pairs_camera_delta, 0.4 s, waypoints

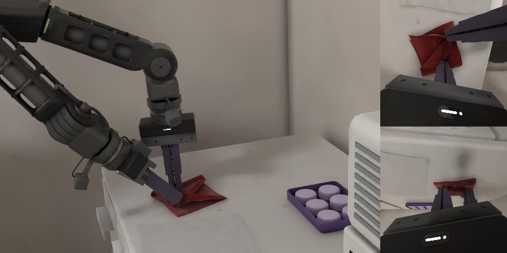R -33 135 1240, 69 56 47, -48 -13 87, 2. L -31 118 1323, 11 93 35, -99 11 3, 2. Camera 1413, -7 -94 -33

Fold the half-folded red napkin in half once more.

R: grip=+2 | L: position x=+6 y=-21 z=-10 rotation rx=+1.0 ry=+8.3 rz=+1.3 grip=+2
